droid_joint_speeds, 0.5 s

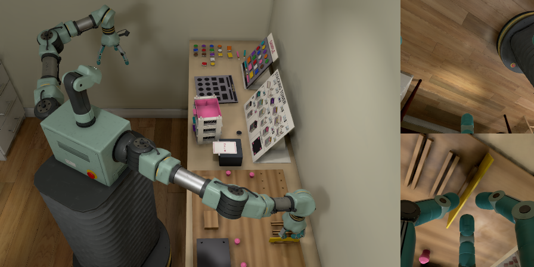R joints 77 97 -102 55 -98 84 -99, 200 -790 80, 0 0 -100, -86 -51 0, 22, tips 0 -19 146, 16 10 147, -16 9 146. L joints 110 44 -99 75 -119 122 -100, 561 328 309, 0 0 -100, 0 -100 0, 142, tips 0 82 147, 71 -41 147, -71 -41 147. Torso joints 361. Base. Camera -562 -766 1391, 60 31 -74, 48 -88 2

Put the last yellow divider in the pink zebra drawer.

[-0.06, -0.07, -0.17, -0.09, 0.24, -0.19, -0.03, 0.85, 0.000, 0.000, 0.000, 0.000, 0.000, 0.000, 0.000, 0.000, 0.000, 0.00, 0.00, 0.00, 0.00, 0.00, 0.00, 0.00, 0.00, 0.000, 0.000, 0.000, 0.000, 0.000, 0.000, 0.000, 0.000, 0.000, 0.000, 0.000, 0.000, 0.000]
